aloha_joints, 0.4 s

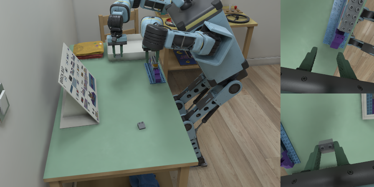R joints 138 12 -104 86 107 -80 -21, 524 -16 153, 0 0 -100, 100 3 0, 31. L joints 142 26 -101 132 -77 77 17, 331 72 148, 1 0 -100, -100 -7 -1, 48. Torso joints 345. Base. Camera 559 1457 893, -9 -81 -57, -99 12 -1
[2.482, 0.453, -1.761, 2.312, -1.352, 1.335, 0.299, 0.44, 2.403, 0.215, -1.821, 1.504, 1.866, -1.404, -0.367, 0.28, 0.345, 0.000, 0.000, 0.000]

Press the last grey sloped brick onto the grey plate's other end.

[2.465, 0.844, -1.868, 2.373, -1.441, 1.389, 0.021, 0.44, 2.461, 0.257, -1.797, 1.907, 1.849, -1.336, -0.017, 0.00, 0.345, 0.000, 0.000, 0.000]
